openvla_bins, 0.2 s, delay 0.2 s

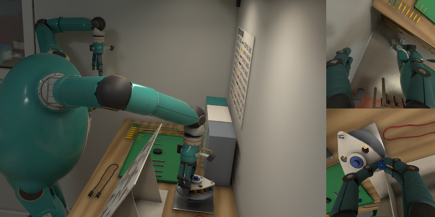R 82 249 1158, -7 95 31, -43 25 -87, 12, tips 0 -14 145, 12 15 146, -12 14 146. L -336 -196 1787, -7 95 31, 34 32 -89, 126, tips 0 75 145, 12 -74 147, -12 -74 147. Base. Camera 691, 7 -95 -31

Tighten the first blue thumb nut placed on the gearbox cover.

128 129 127 122 212 155 0 128 128 128 128 128 128 128 128 128 128 128 128 128 128 128 255 128 128 128 128 128 128 128 128 128 128 128 128
